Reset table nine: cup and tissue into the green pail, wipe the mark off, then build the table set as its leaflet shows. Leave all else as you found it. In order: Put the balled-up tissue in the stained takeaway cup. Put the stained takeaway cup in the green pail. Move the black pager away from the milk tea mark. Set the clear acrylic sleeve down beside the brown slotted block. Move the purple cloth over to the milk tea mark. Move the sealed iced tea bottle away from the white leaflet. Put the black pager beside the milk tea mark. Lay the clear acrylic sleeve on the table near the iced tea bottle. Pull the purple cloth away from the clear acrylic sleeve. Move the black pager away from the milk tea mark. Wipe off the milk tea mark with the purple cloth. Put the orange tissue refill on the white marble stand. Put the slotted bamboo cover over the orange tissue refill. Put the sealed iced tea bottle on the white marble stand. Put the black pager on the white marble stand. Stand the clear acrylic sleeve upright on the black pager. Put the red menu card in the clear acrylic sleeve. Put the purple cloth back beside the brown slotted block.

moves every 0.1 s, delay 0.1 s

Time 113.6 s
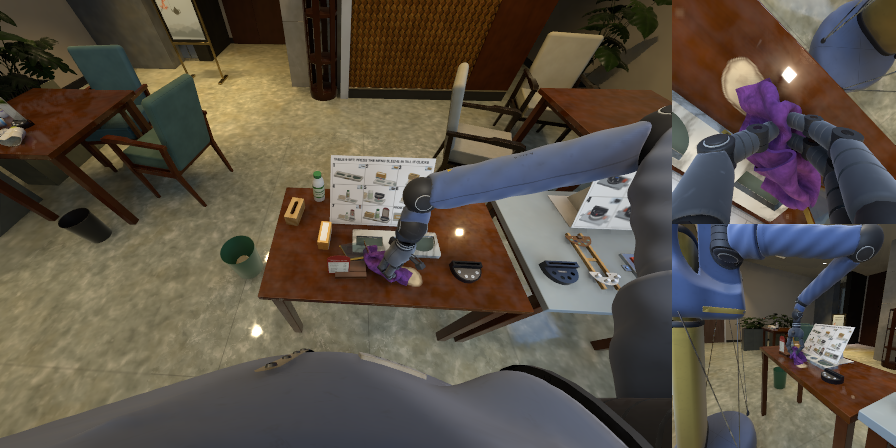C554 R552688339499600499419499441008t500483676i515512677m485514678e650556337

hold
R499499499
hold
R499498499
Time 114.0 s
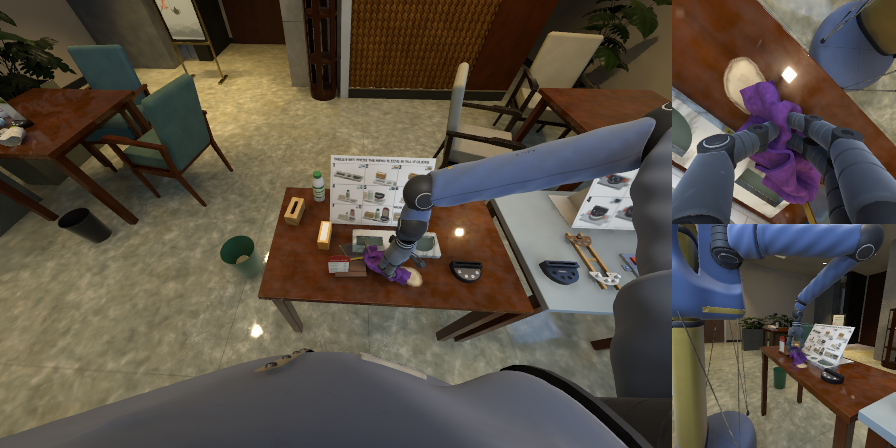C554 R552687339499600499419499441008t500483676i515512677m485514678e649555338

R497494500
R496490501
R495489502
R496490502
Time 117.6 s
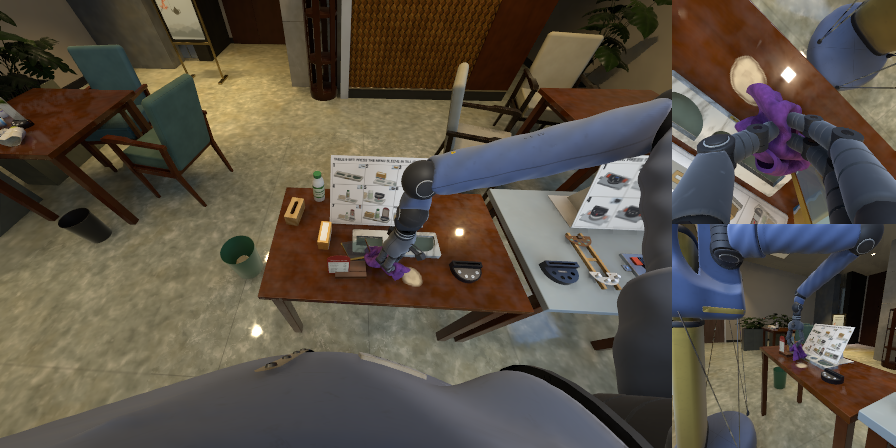C554 R549677340499600499419499441007t500483676i515512677m485514678e648548339

R502503500
hold
hold
hold
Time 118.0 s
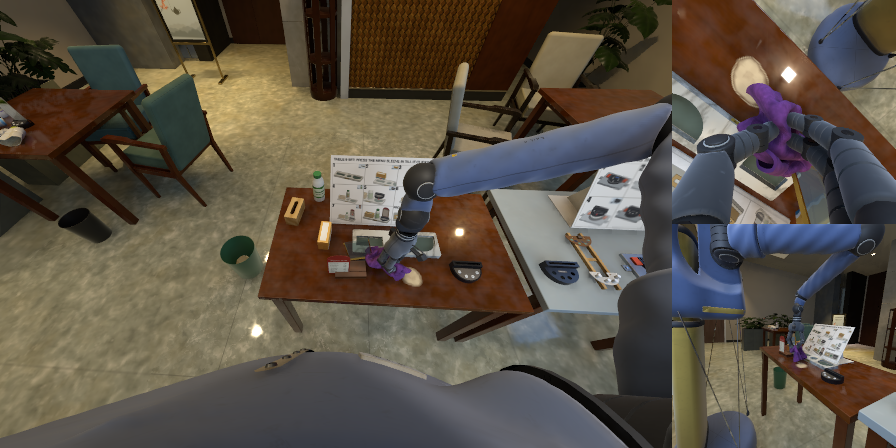C554 R550678340499600499419499441007t500483676i515512677m485514678e649549338

hold
R502502501
R505506504
R505508505
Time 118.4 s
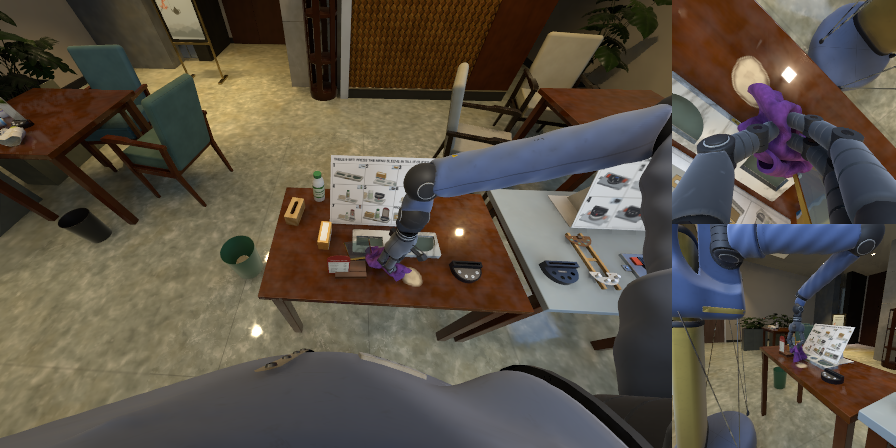C554 R551679341499600499419499441007t500483676i515512677m485514678e649550338

R505508504
R505508503
R505507504
R503504502
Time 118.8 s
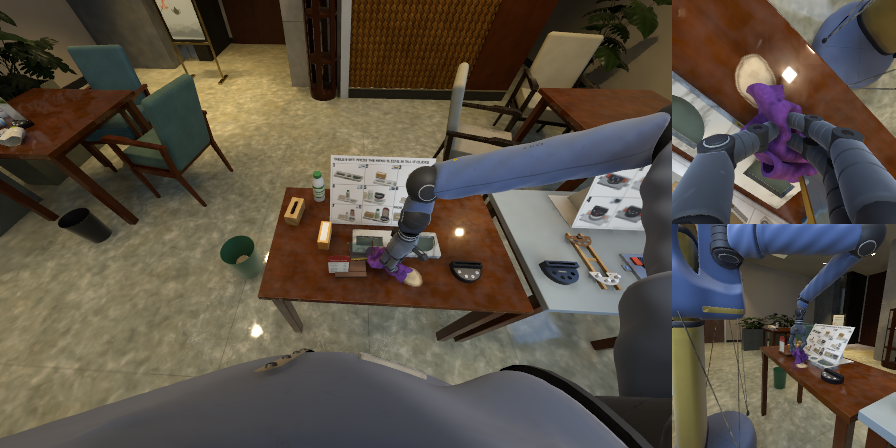C554 R553683343499600499419499441007t500483676i515512677m485514678e651552336

hold
R499498499
hold
hold
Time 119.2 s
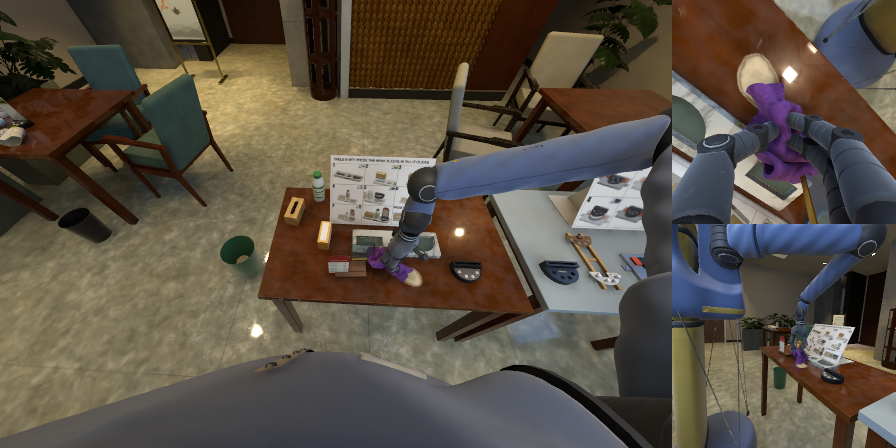C554 R554684344499600499419499441007t500483676i515512677m485514678e652553335

R499499499
hold
R500501499
R501504498e503500498
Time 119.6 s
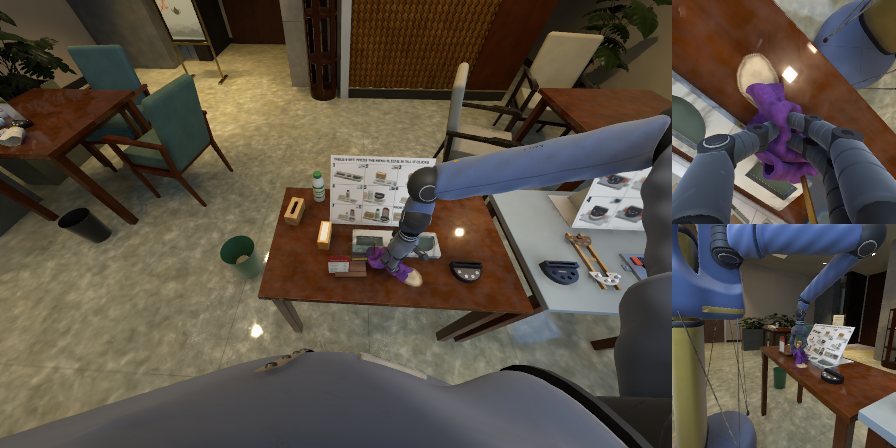C554 R554684344499600499419499441007t500483676i515512677m485514678e652553335

R502506496e504502497
R502507496
R502507496
R502506497
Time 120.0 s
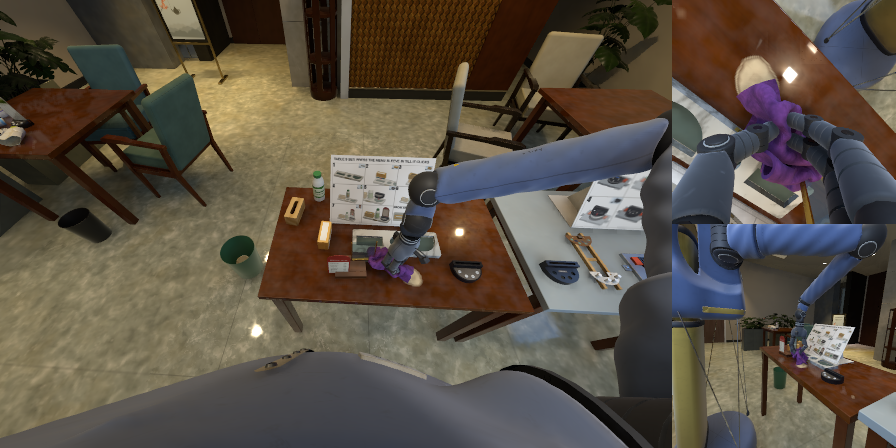C554 R555687343499600499419499442007t500483676i515512677m485514678e652554335

R501505498
hold
R499499499
hold
